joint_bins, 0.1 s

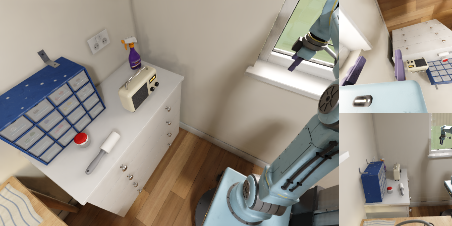R joints 71 4 -10 87 -27 108 -114, 153 -382 1202, 12 3 -99, 1 100 3, 72. Torso joints 449. Base. Camera 265 270 1607, 32 -50 -81, -85 -52 -2

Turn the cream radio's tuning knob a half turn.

126 131 129 129 136 126 134 255 128 128 128 128
